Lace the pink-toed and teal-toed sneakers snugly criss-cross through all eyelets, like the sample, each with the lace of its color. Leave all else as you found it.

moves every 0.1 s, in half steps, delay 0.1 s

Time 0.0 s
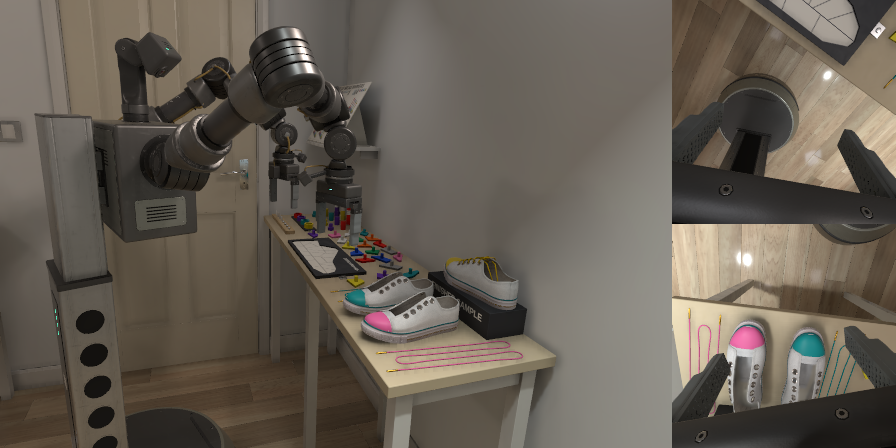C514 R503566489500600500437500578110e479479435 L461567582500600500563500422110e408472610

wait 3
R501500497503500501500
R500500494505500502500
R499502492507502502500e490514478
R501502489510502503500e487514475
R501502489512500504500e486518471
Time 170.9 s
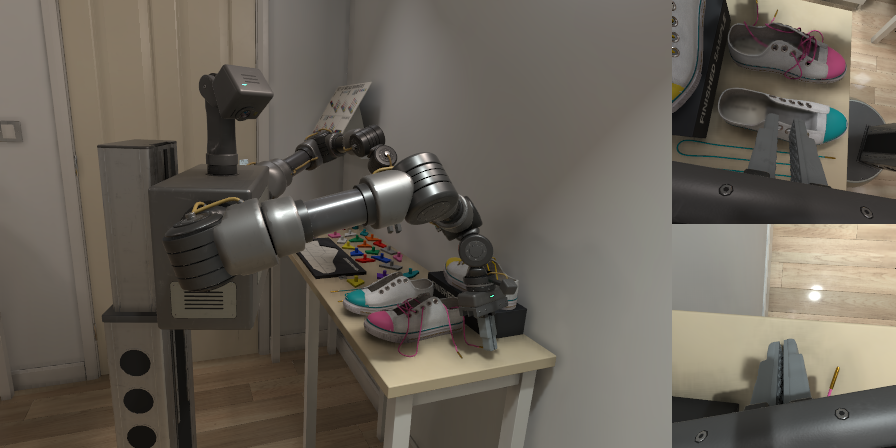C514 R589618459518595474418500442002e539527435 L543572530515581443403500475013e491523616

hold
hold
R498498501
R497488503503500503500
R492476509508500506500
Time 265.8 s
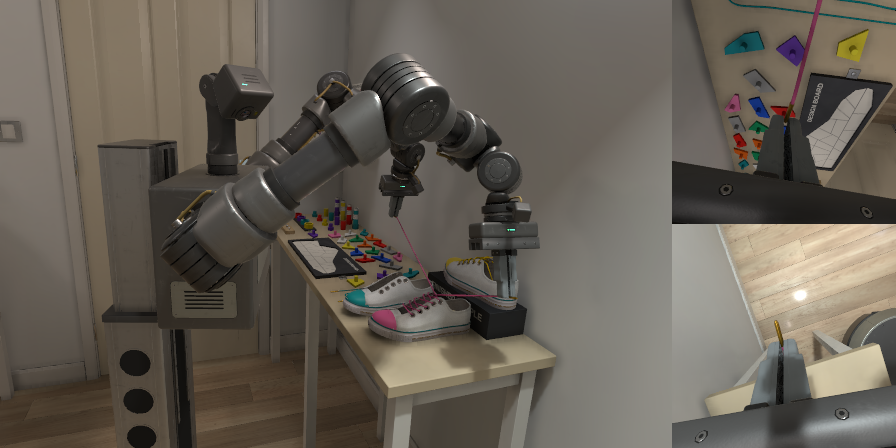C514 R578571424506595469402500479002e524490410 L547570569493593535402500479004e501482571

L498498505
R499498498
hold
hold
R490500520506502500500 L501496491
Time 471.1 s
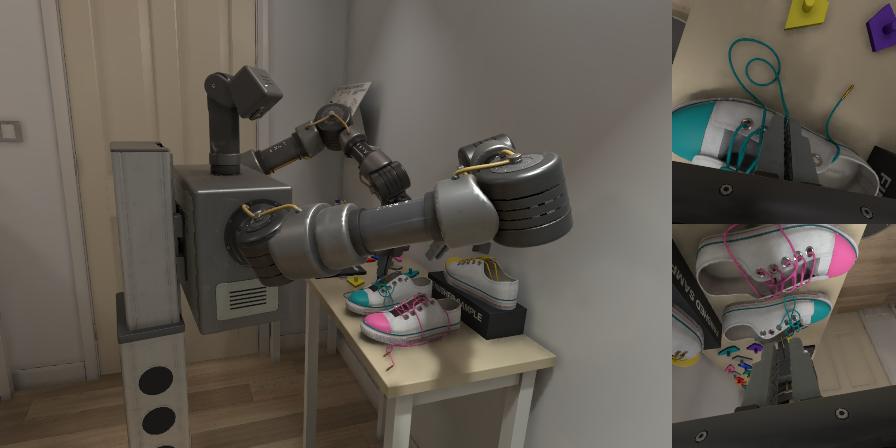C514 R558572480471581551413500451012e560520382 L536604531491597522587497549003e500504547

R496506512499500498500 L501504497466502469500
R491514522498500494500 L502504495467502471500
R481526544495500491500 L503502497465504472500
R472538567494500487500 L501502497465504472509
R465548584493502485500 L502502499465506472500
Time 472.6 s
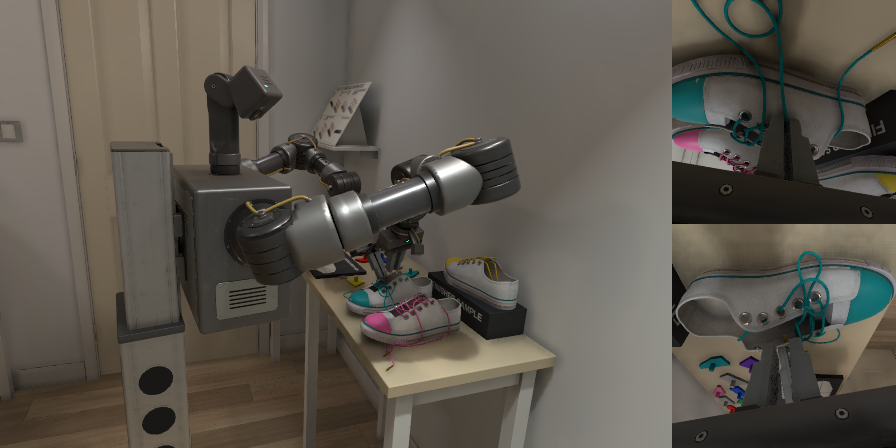C514 R541594519493591540414515451012e565517433 L537606530540579453586485549004e474527607

L500500500
hold
R499510504
R500530513
R498546520
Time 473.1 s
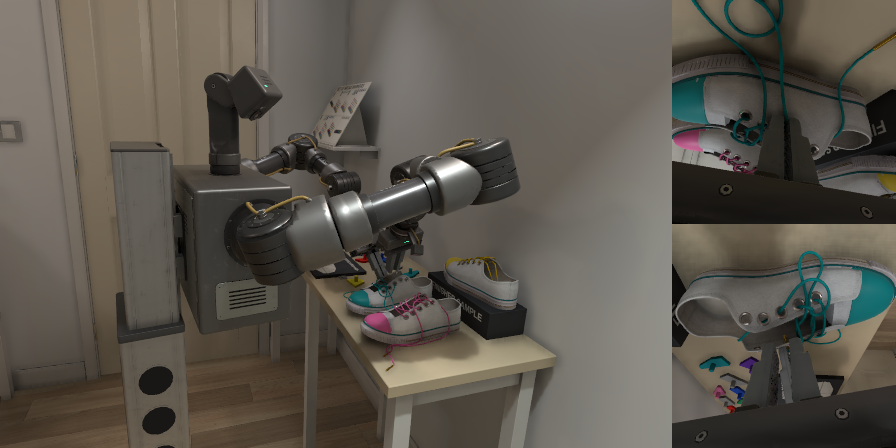C514 R541596519493591540414515451012e565518434 L537606529540579453586485549004e474527608

R497548522
R496538518
R498526511502498499500e502514512
R498516507
R499508503
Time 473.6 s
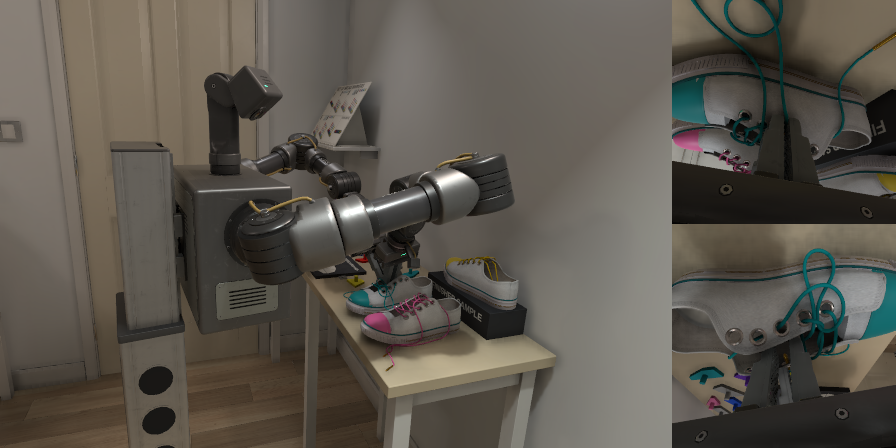C514 R541605523492591541414515451012e566524439 L537606530540579453586485549004e474527607

hold
R500500500
hold
R500500500500500500488
R500500500
hold
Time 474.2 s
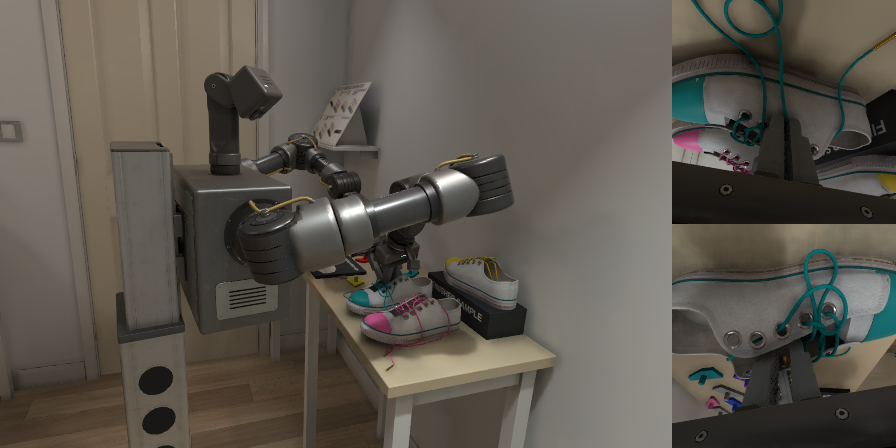C514 R541606524492591541414515451005e566525440 L537606530540579453586485549004e474527607

hold
hold
hold
R500500500500500500509 L500500500500500500510
L500500500500500500509
hold
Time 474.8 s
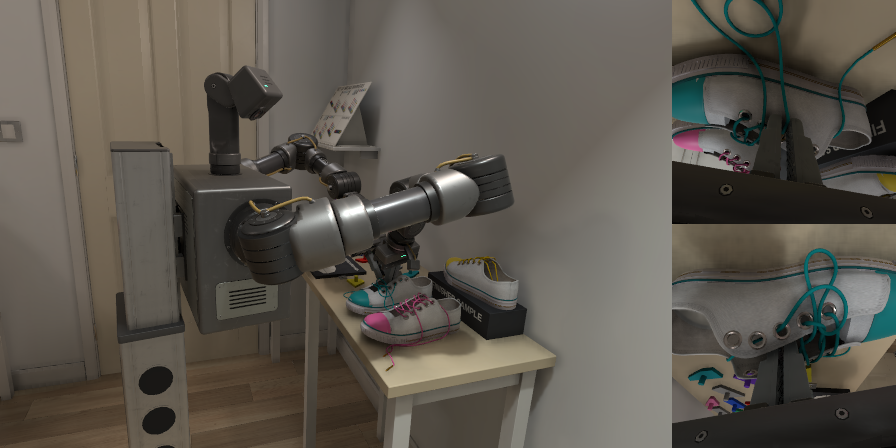C514 R541606524492591541414515450002e566525440 L537606530540579453586485549013e474527607

hold
L498496501
L495490504
R501504497494504500500 L491476516
R502510495483508499500 L489458529
R502514493470514498509 L490438546
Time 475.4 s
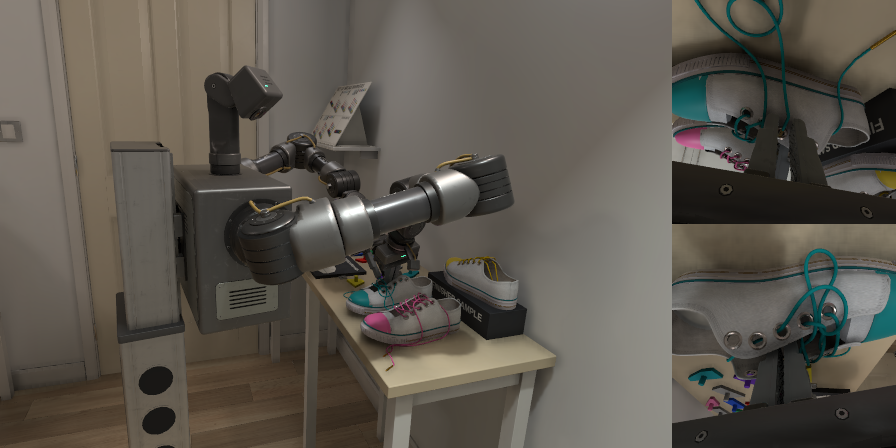C514 R541606523492591540414514451003e566525440 L537604531540579453586485549013e472525608

R501514489456516496500 L495424561
R501512489451516493500 L500428561
R502512489451514493500 L501446546e461468509
R503508490465512495500 L502470525
R504504492480506496500 L503488509
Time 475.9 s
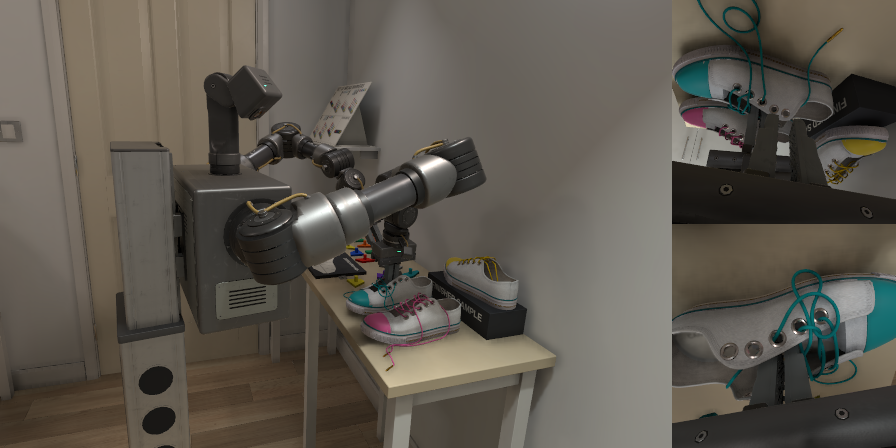C514 R541609521498600509409502459003e557519459 L535588543540578453586485549013e460517613

hold
R501500497
hold
hold
hold
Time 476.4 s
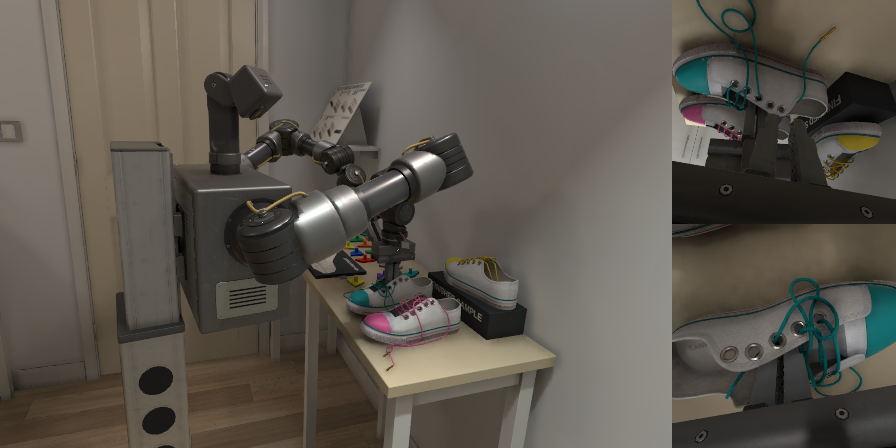C514 R542609520500600500408500461003e554518464 L536587544540579453586485549013e459516613

R502502499
hold
hold
hold
hold
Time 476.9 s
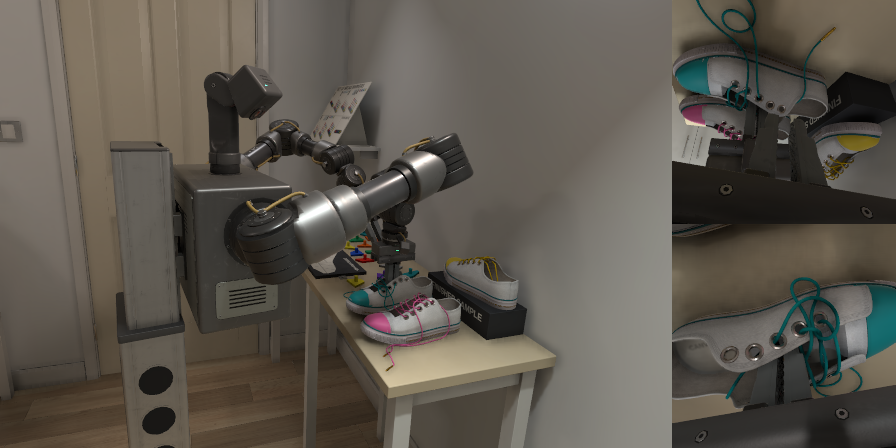C514 R542610521500600500408500461003e554518464 L536587544540579453586485549013e459516613

R501500497500500500490 L495496504494490508500
R503500497498502501500 L491490510489476517500
R508498497486504496500 L482482517478456529500
R514498497471506491500e443478568 L475476521469440540500
R523496500461508484500e413474597 L472474529464430548500
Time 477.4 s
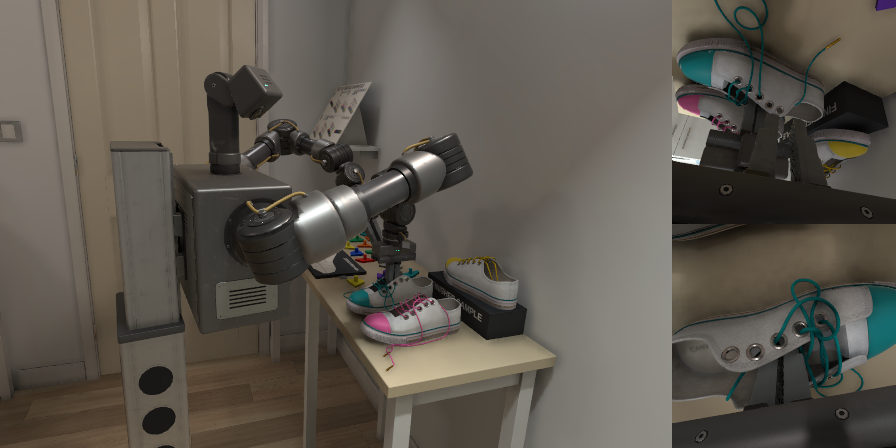C514 R542609520501600497408500462002e553518465 L534585546539579453579497562013e456516614

R531494504458508483500e405488604 L468472530462426551500
R537496509470502487500 L468472530462424551500
R542500511487494494500 L471472527465424552500
R548502515502488499500 L473472526465426552500e465494508
R548500522511484502500 L472472524467426551500
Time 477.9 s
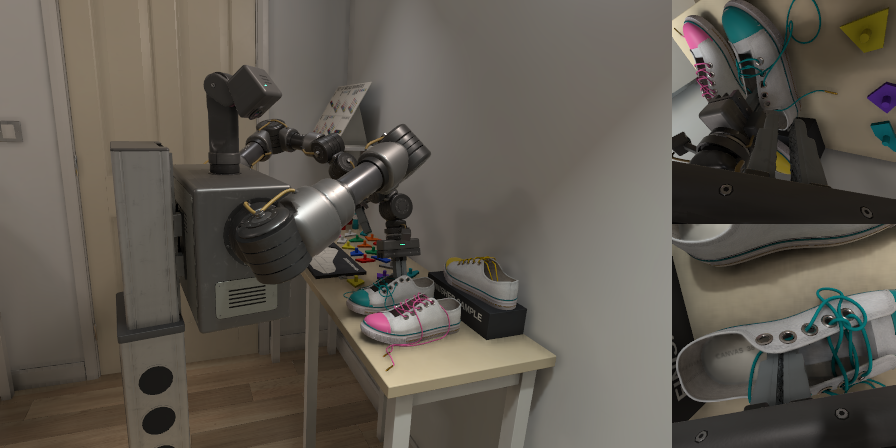C514 R550609521510595472406499465002e536516484 L527579553536580451522543587013e447516618

R540494524521472506500 L471472527467426553500
R534490524529456509500 L468472530467424553500
R529486522535440509500 L470472529467424553500
R522488516534428505500 L470474525469426553500
R515488512521414499500 L470472525470424555500e472492503
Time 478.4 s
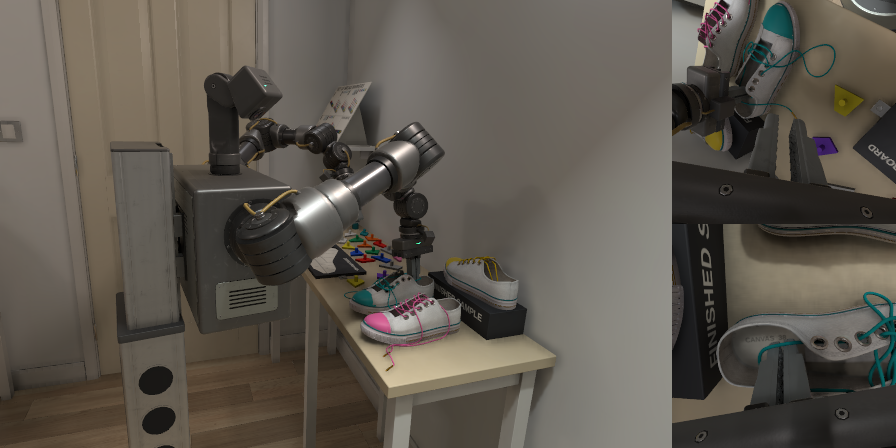C514 R559608527510599491420503440002e544514476 L519572560531581450449559563013e439515620

R507492508506406494500 L469472527473424556500e473488501
R504494507495402487500 L470472529472424554500e473492501
R503496508490400484500e486480503 L470474529472424554500
R504494507488398483500e496492499 L471472527474424553500
R506496504488398483500e497494499 L473474526476428553500
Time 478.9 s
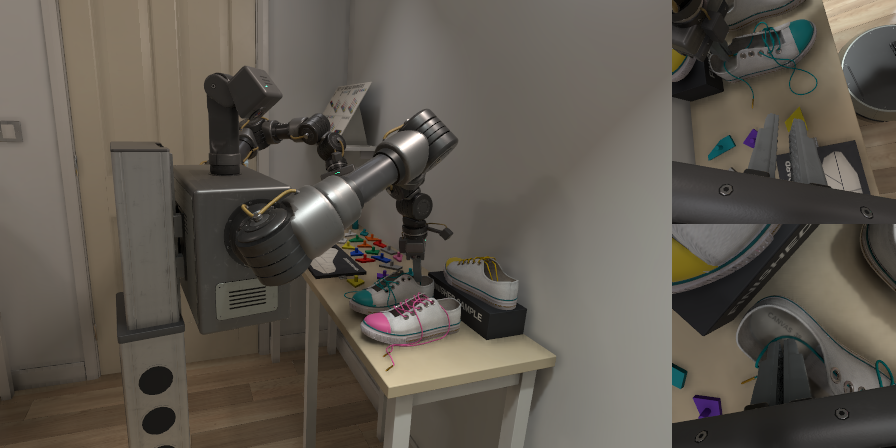C514 R562606529515599507486509401002e546507469 L512565566527581448405532501013e431514621

R506496504485398482500e497496499 L479478520481444543500
R503494508483400482500 L486486513487462530500
R500492513482400483500e494498506 L492494507494480515500
R497492516480400484500e491496510
R495494516478400486500e493502511
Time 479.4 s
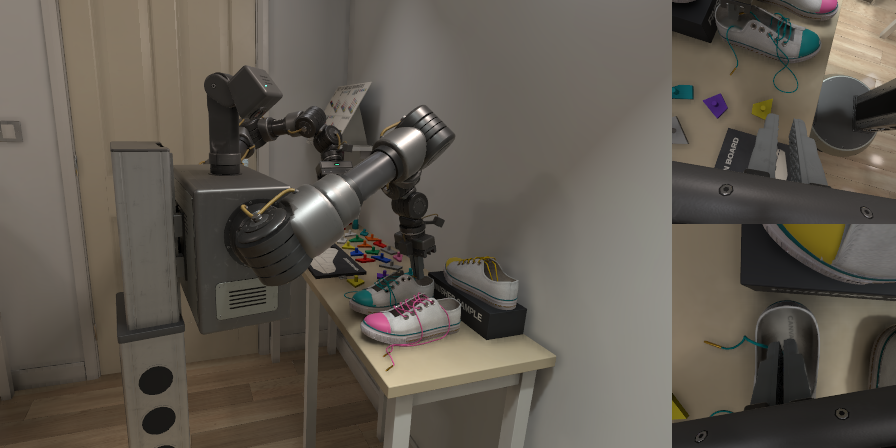C514 R562604531522597510565493424002e544506469 L508561571524582448409500459013e428514621

R496492518478400486500e491500511
R493492522478404486500e492506513
R485494530479410488500e488510521
R472500548484426495500e483520536
R457508561489442504500e484532541
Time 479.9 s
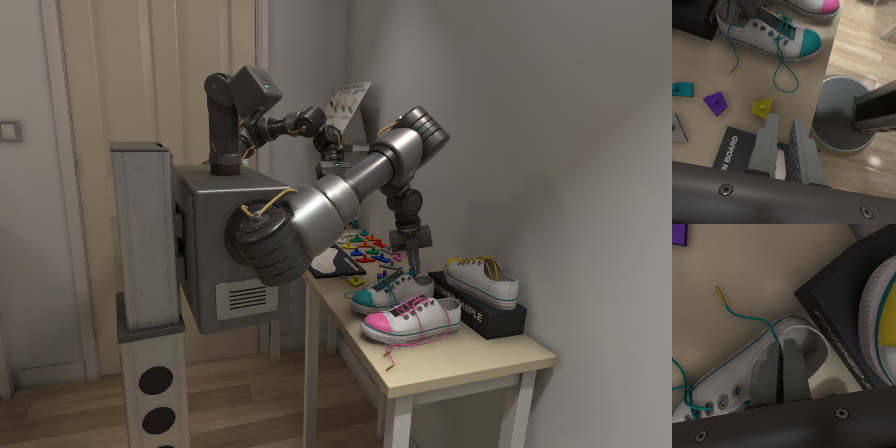C514 R561603536524596512597476497002e542507473 L508561571524582448409500458013e428514621

R443530564503458516500e508548525
R435548558515470526500e531560504
R431546559524472534500e541562490
R431530566527468535500
R432518572529464535500
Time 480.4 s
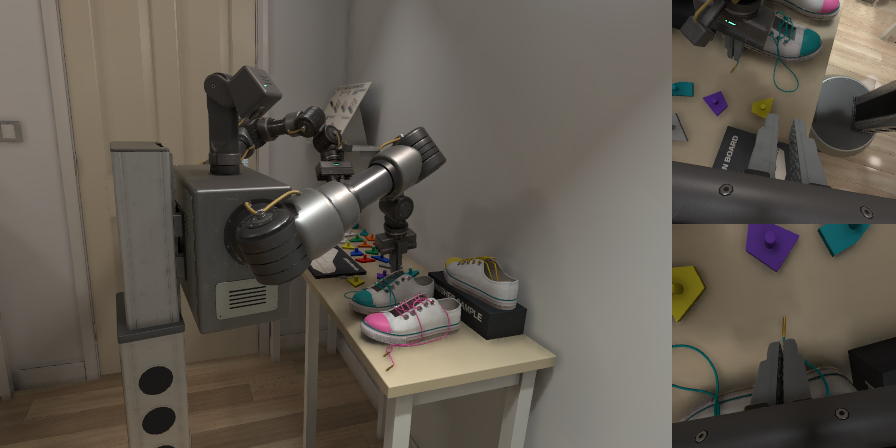C514 R547610551505597522594488532002e544518477 L508561571524582448409500458013e428514621

R433514569530464532500
R459520539520472523500 L498500501
R487526506508482510500
R511534477496492499500
R520536466489498493500
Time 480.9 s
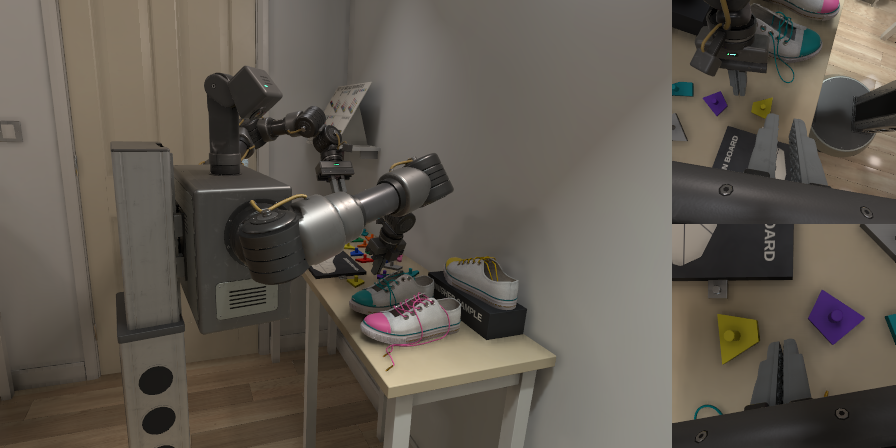C514 R535615563477591536584500554002e549530477 L508561571524582448409500458013e428514621

R518534471487500492500
R509528484490500495510
R502516495495500498500
hold
hold
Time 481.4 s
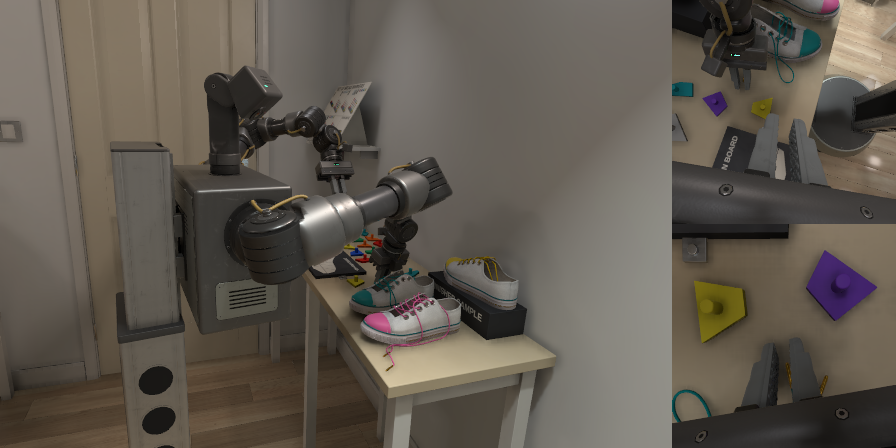C514 R538622557481594529584500555012e549532478 L507561571524582448409500458013e428514621

R500496500
R500486500
R499468498500502500500
R502436489499512498500
R505408477497524499500 L501500497
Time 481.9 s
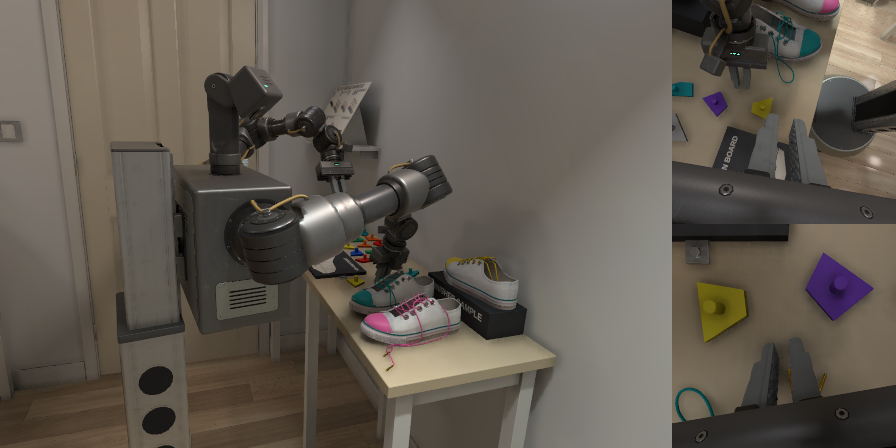C514 R538620557481594529584500554012e548530478 L508561571524582448409500458013e428514621

R511386463498540501500 L514512491506504500500
R510376450498556501500 L533526485513506502500
R514382440497566503500 L562552472525512506500
R513394434494572506500 L588572461532516508500
R515416425486582515500e500442445 L603584456537520511500
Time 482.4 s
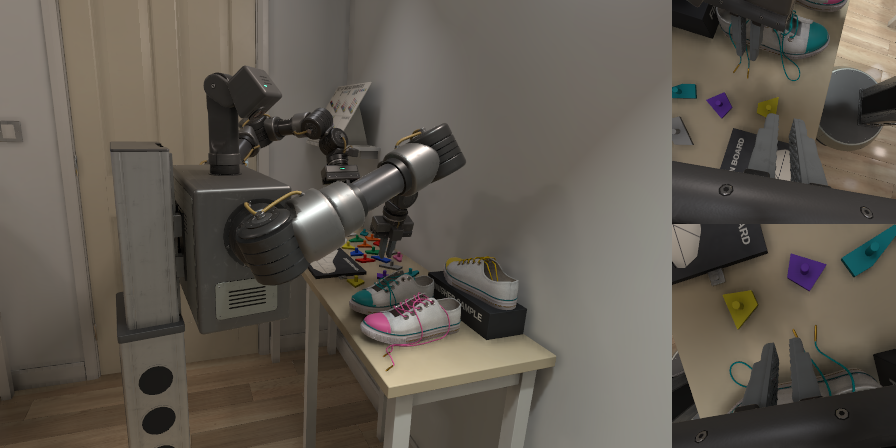C514 R540593548492594532598501521012e551512465 L513566569521586454407502462013e437511618

R512434418480594522500e498452452 L607588455539520510500
R510448412477602525500e497462461 L609590454542522511500
R508454411474602522500 L605592454540520512500
R509454408475604519500e488462466 L591594458535514511500
R509454408474606515500e475444464 L573598465529508509500
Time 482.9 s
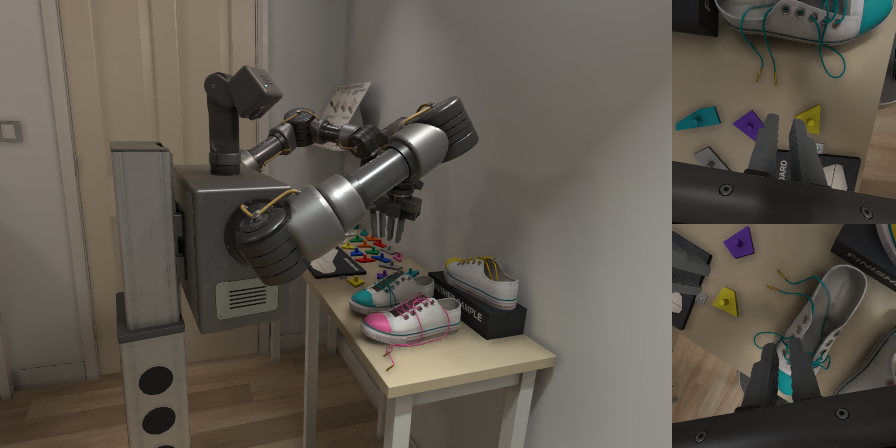C514 R543577529499598521584512447012e551501453 L538587558506598481402502479013e477507595

R508456411477606512500e467436460 L548602473523498505500
R509460415479604512500e472442455 L529600480516492503500
R517474418493600515500e507478428 L516582486511490501500
R527490425507596521500e543518397 L511556490508492499500
R537506428520592527500e566552365 L508530493
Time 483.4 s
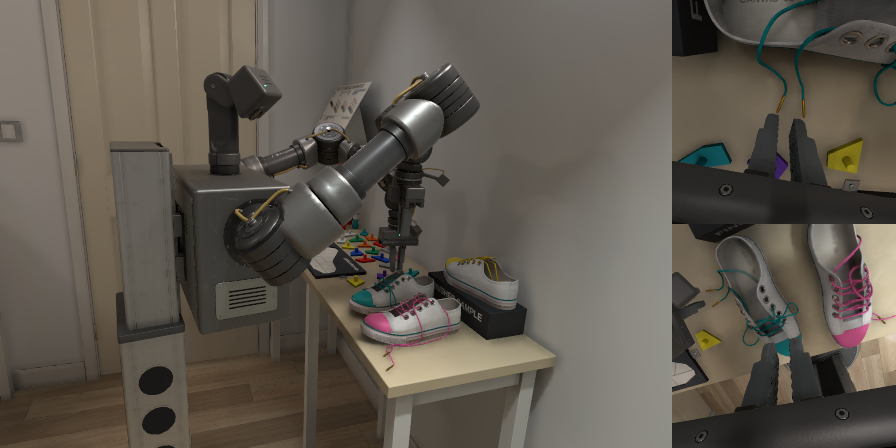C514 R546567508498600506512506401012e547489440 L550610551500600498402499479013e497519577

R542514431526588533500e565572351
R541516433528586539500
R540514438528584545500
R540516438526580550500
R539516440522572552500
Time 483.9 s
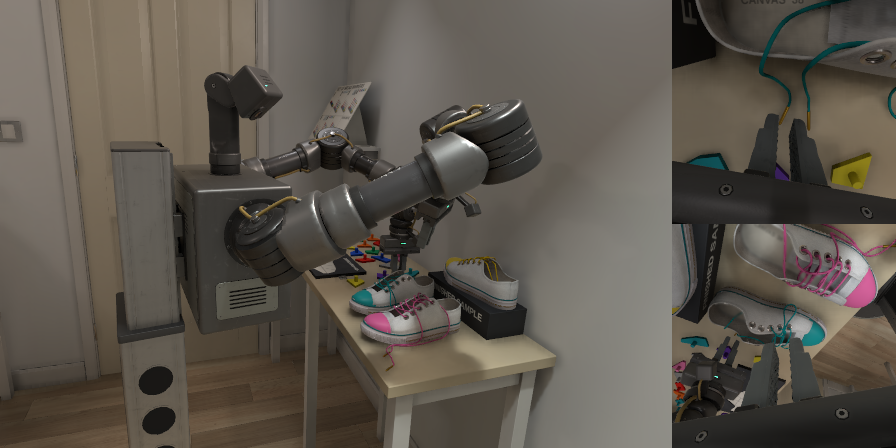C514 R555570491484593533439517423012e561506405 L551614551500600500403500477013e499521576

R530512452517556543500
R519506470510536530500
R508502487503518516500
hold
hold
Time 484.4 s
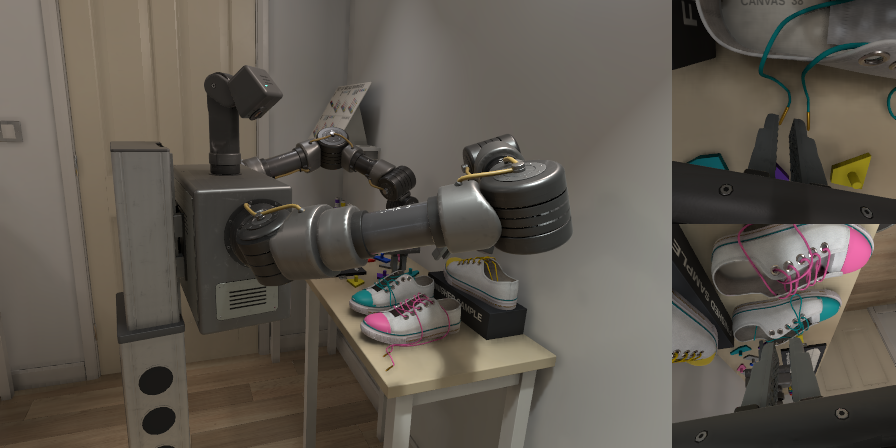C514 R562572481474581553410500456012e561523384 L551614550500600500403500477013e499521576

hold
hold
hold
hold
R497500503
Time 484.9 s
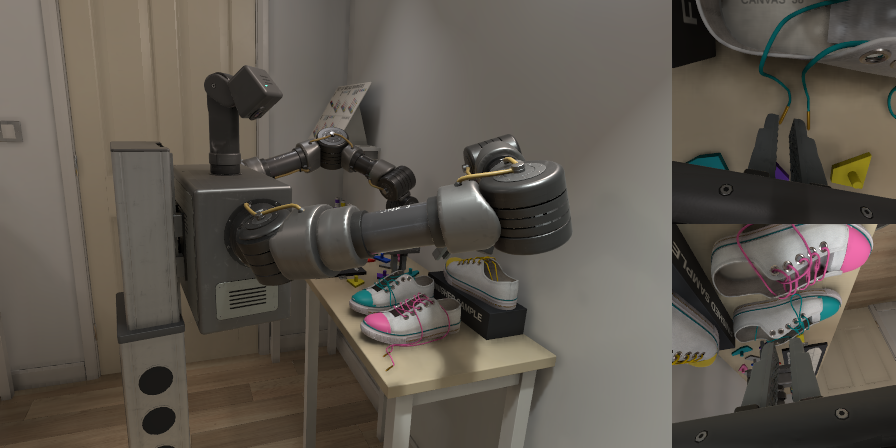C514 R562572481474581553410500457012e561523384 L551614550500600500403500477013e498521576

hold
hold
R500498500
hold
hold
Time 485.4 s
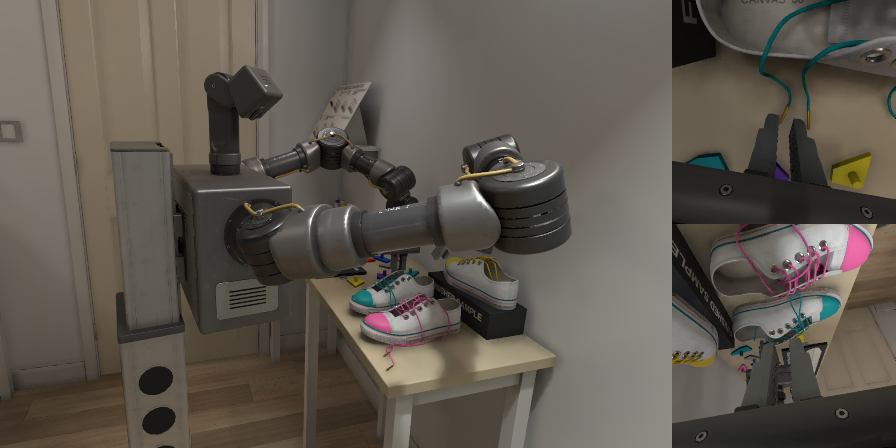C514 R562572482474581553410500457012e561523384 L551614550500600500403500477013e498521576

L496522518500516500500
L493544536501532502500
L493552536499530503500
L498540520498518501500
L498524507
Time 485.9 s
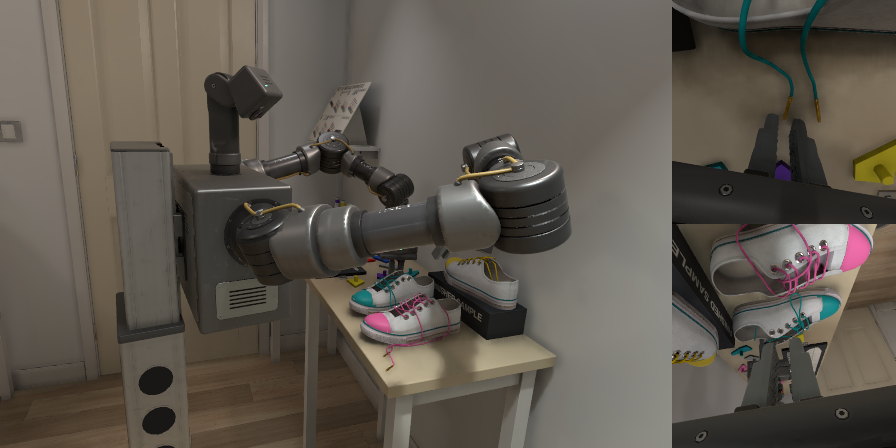C514 R562572482474581553410500457012e561522384 L550621556499600500400499493013e498524578

L500512500
hold
L500504500502500499488
hold
L500504500500500500500
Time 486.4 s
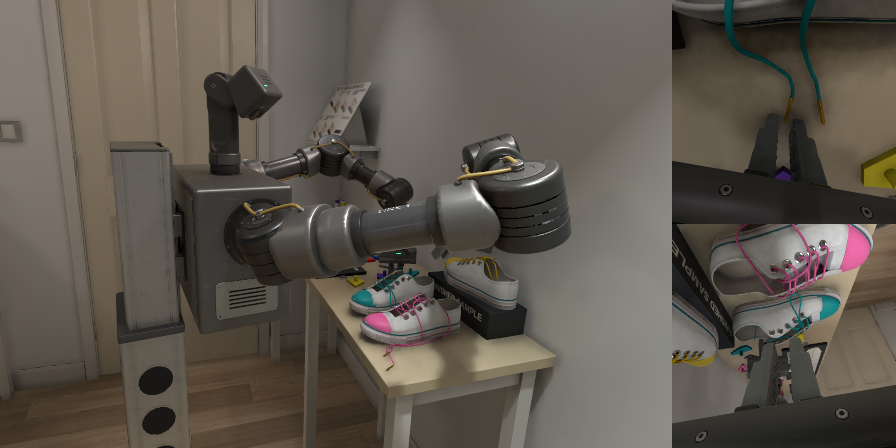C514 R562572482474581553410500457012e561522384 L550623556500600500400500495012e499527579

hold
L497502499
L497496499
L498490501
L500488500
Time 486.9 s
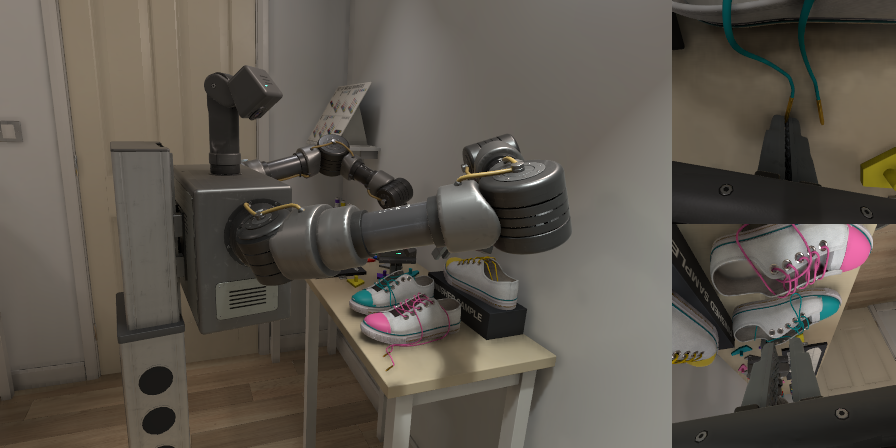C514 R562572482474581553410500457012e561522384 L550623556500600500400500495002e499526579

hold
hold
hold
L503490514517496501500e511482469
L506478530535494503500e521470438
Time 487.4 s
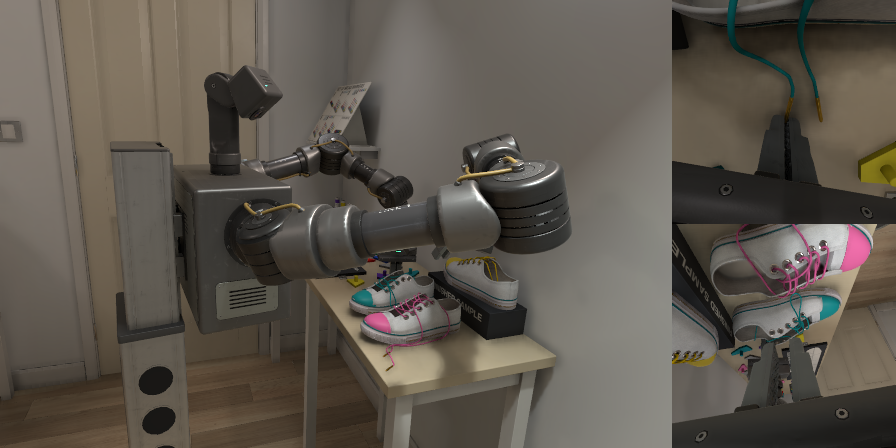C514 R562572482474581553410500457012e561522384 L550622556500600500400500495003e498526579

L508466542548492505500
L505462547551492506500
L502468542541494503500
L500478530526498502500
L501506502504500499500
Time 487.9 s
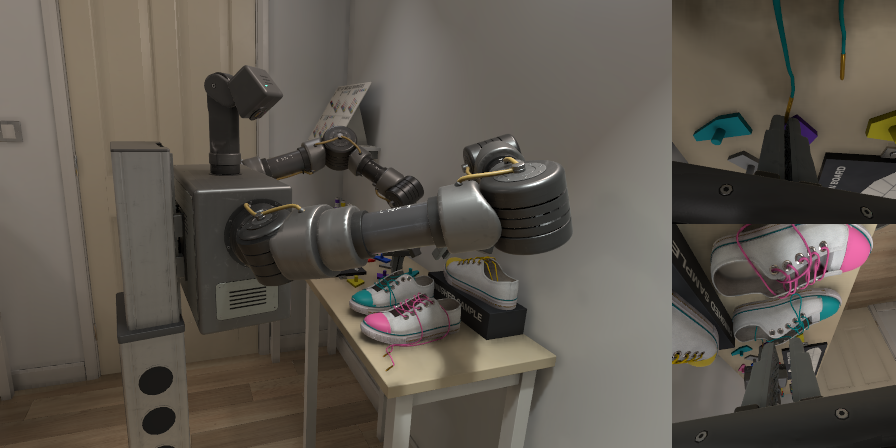C514 R562572481474581553410500457012e561522384 L551615566496594534401500489003e504520562

L500530477487500498500
L502540474485500499500
L503534484491500499510
L500520494
hold
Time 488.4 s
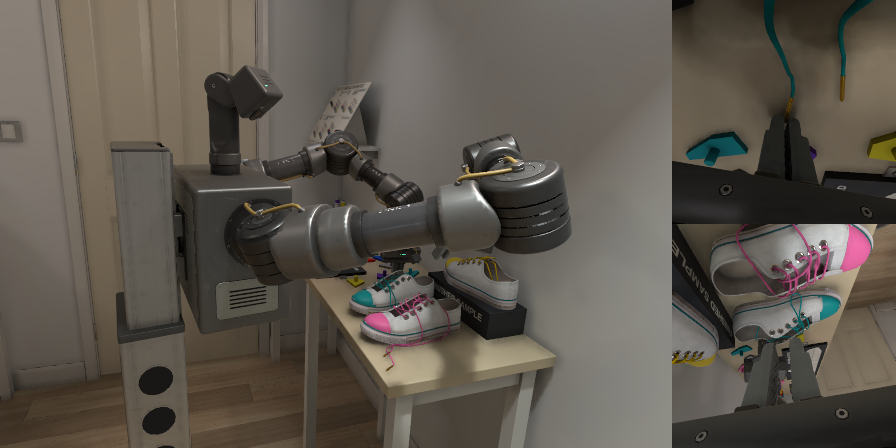C514 R562572482474581553410500457012e561522384 L552621562496596529401500489009e505523563

hold
L500498500
L501488497496500501500
L502476489489500499500
L504466467473500496500
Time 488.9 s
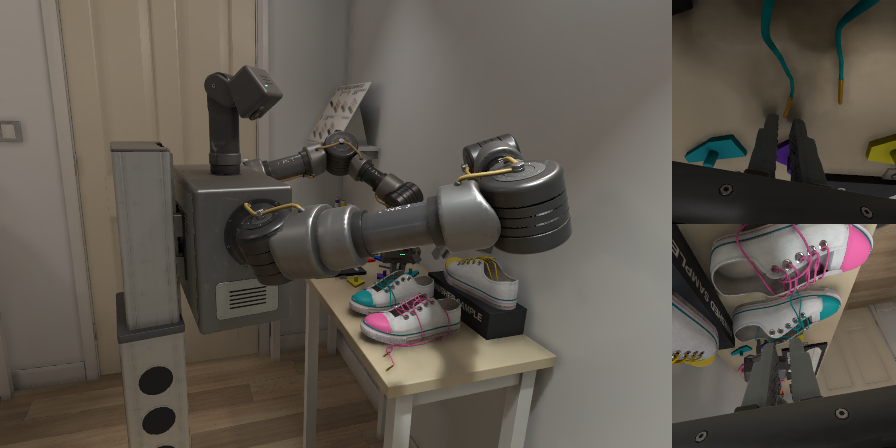C514 R562572482474581553410500457012e561522384 L552620562496596528401499489013e505524563

L505466447460500495500
L506476449460500495500
L504486461468500498500
L501494478483500499500
hold
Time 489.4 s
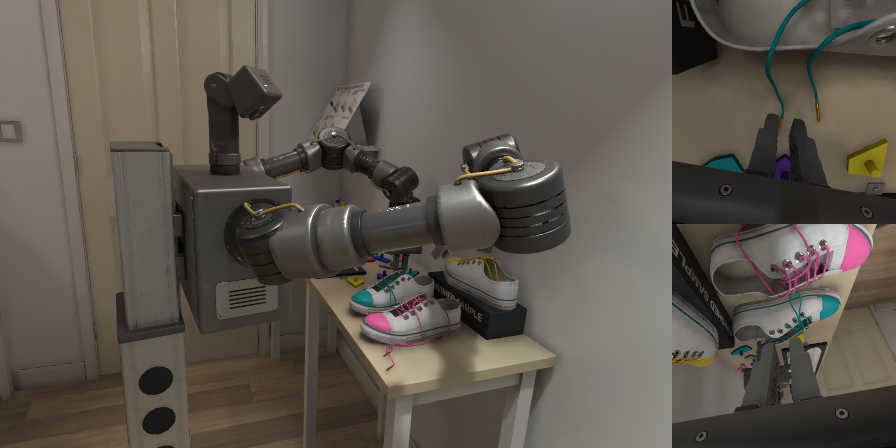C514 R562572482474581553410500457012e561522384 L553614552499600501401500489013e500521573

hold
hold
hold
L499526509498500501500
L497548516497502499500e503526514
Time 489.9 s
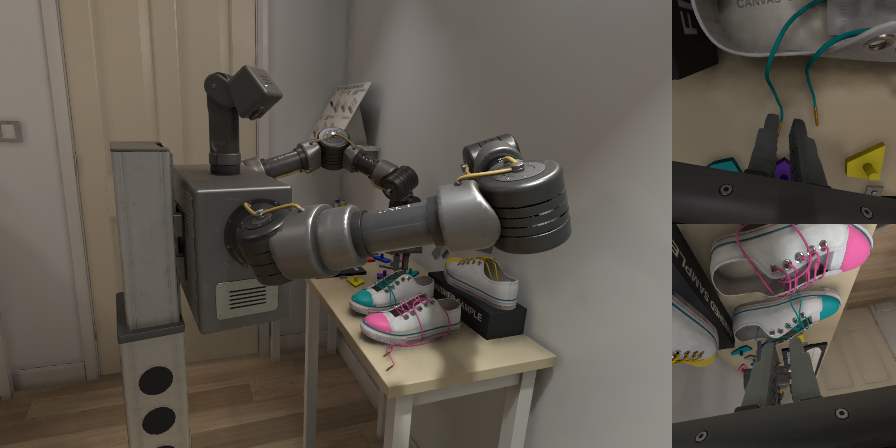C514 R562572482474581553410500457012e561522384 L553614552500600500401500489013e499521574

L495554516
L499540509
L499522503
L500510500
L500504500
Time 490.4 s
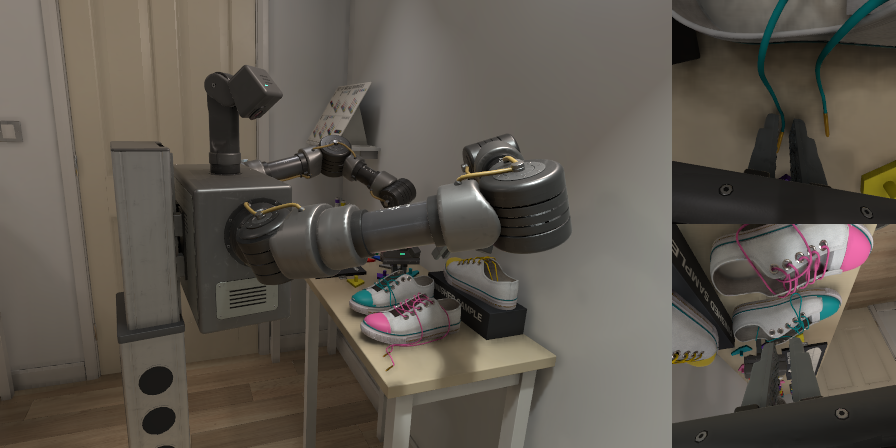C514 R562572482474581553410500457012e562522384 L552623554500600499401500490013e500527576

hold
L500504500500500500487
hold
hold
hold
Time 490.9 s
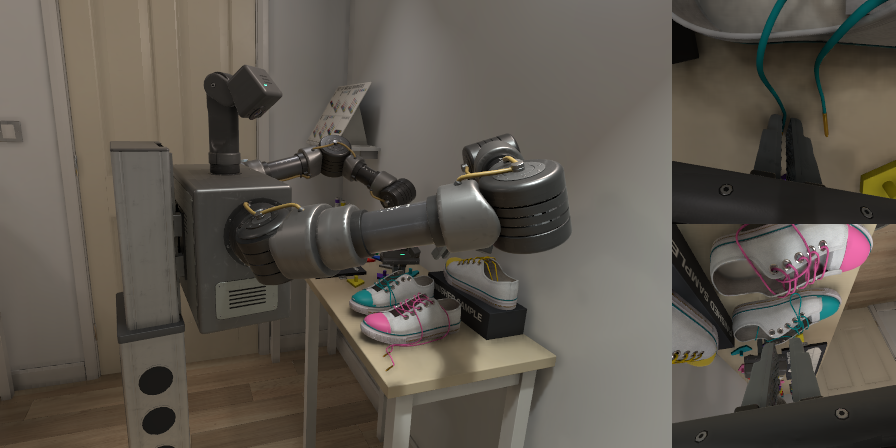C514 R562572481474581553410500457012e562522384 L552623554500600500401500490003e500527576

hold
hold
L500500500
L500494500
L500484500
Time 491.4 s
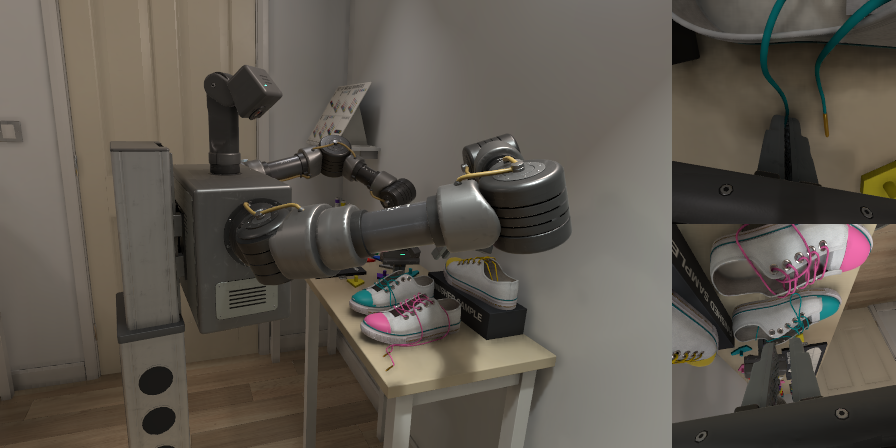C514 R562572481474581553410500457012e561522384 L552623554500600499401500490003e500527576

L500474500
L500474500
L500484500
hold
hold
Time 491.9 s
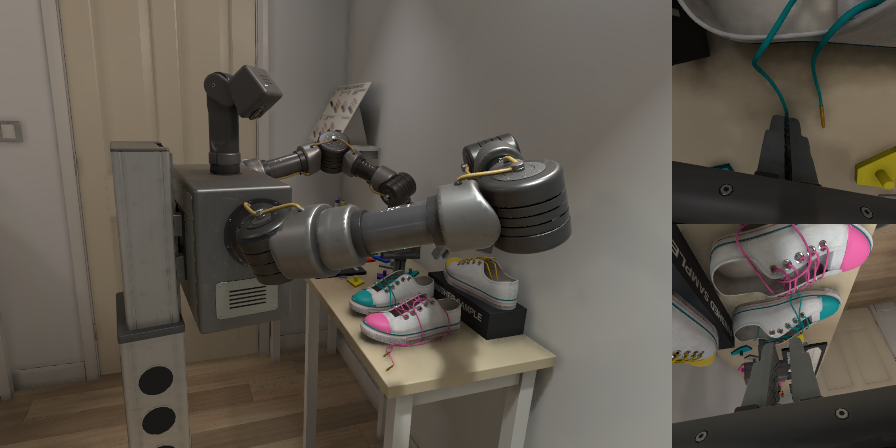C514 R562572481474581553410500457012e561522384 L552619554500600499401500490003e499524576

R506500504502498499500 L500488500
R511500507 L501468497500502500500
R513500508500496500500 L504430492502510495500
R513500506 L506398485505522490500
R508498506 L506374479507536485500e464404483
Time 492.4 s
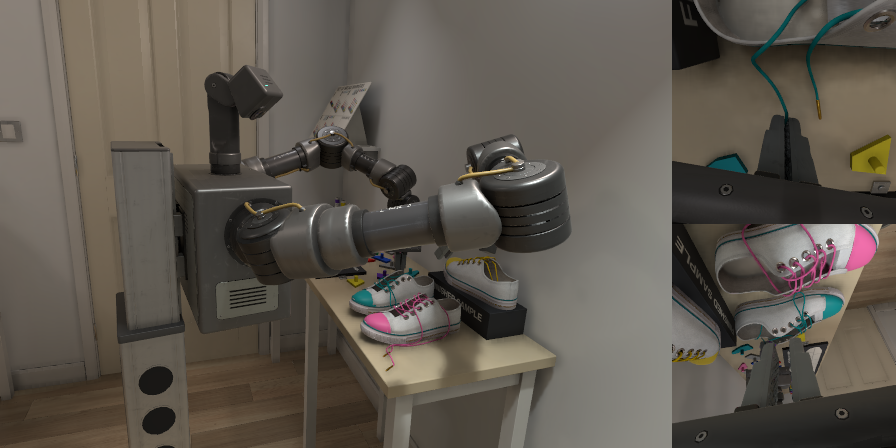C514 R564572483473581553411500455012e562522385 L553611553502600500400502494003e498520576

L499374477507550483500
L480390479499566484500
L461408484489578487500
L447424488483586487500
R499500503 L442434490480590484500
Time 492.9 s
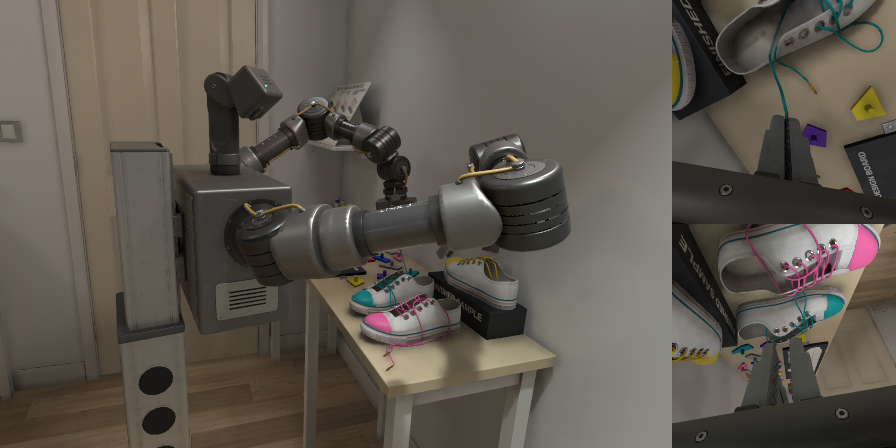C514 R565572483473581553411500455012e562522386 L549584548515599495411516543003e486500578

L437436490480592477500e408476576
L437436488480592473500
L437434488483588468500
L437434490483586463500
L442424503488586458500
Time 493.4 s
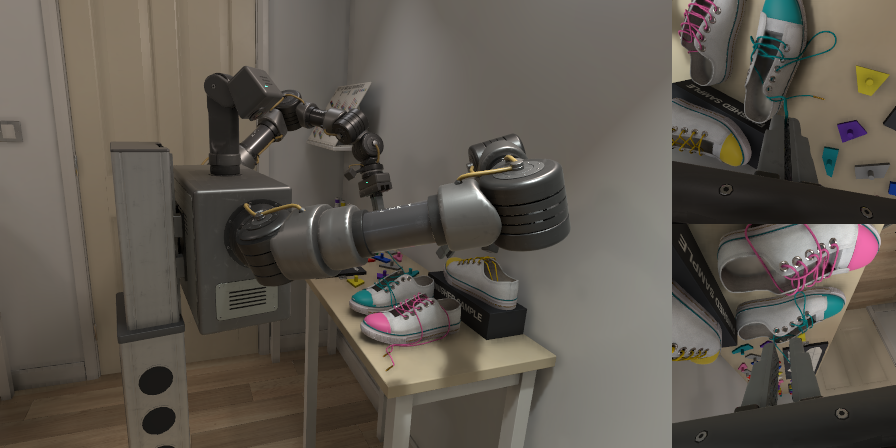C514 R565572483473581553411500455012e562522386 L534568545521592466469539587003e464494596

L446414521490584451500
L450402540494582445500e390504550
L453394554496578440500e390506542
L456386564499574435500e395508534
L457382567500572430500e404512528
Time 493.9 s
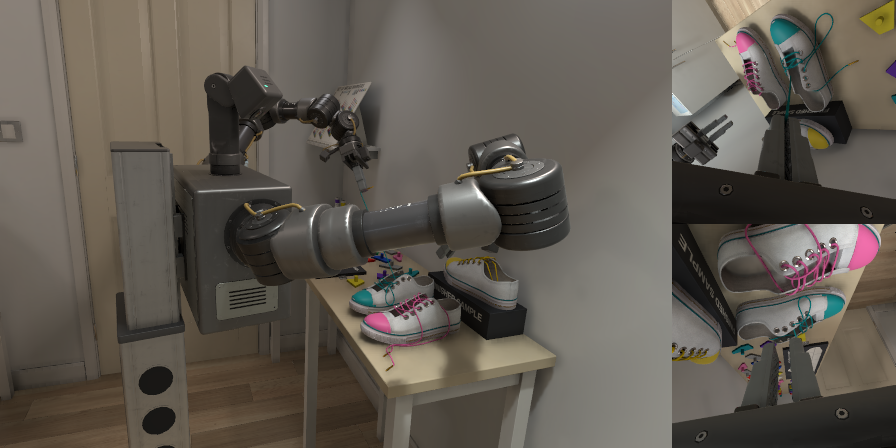C514 R565572483473581553411500455012e562522386 L522546553528578444547539579003e439496609

L459386565501566430500e416514520
L461398560501556436500e433514514
L467416547500540451500e451512510
L476436536496522470500e468508507
L486460522495510487500
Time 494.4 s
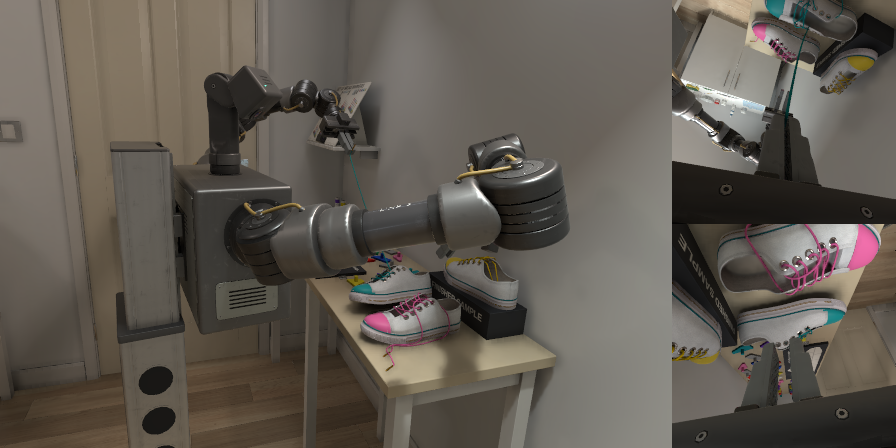C514 R565572483473581553411500455012e562522386 L512521567535562430588503547003e420499614

L492476513496502495500
hold
hold
hold
hold
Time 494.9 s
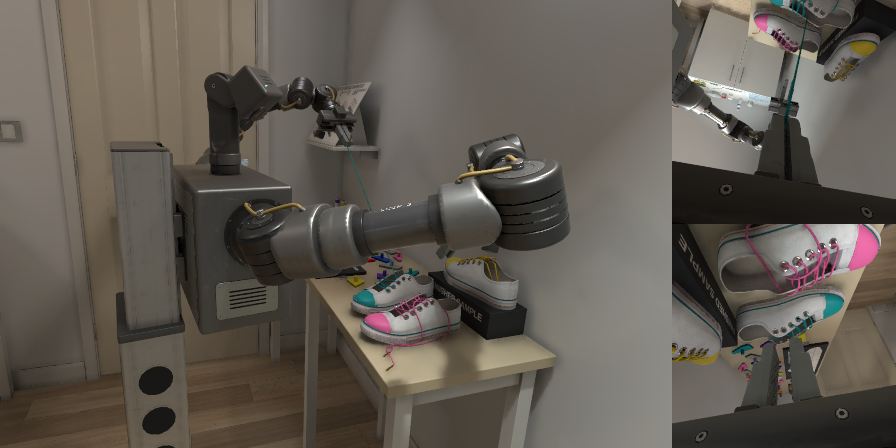C514 R565572483473581553411500455012e562522386 L511517569536559428589501545003e417500614

hold
hold
hold
hold
hold
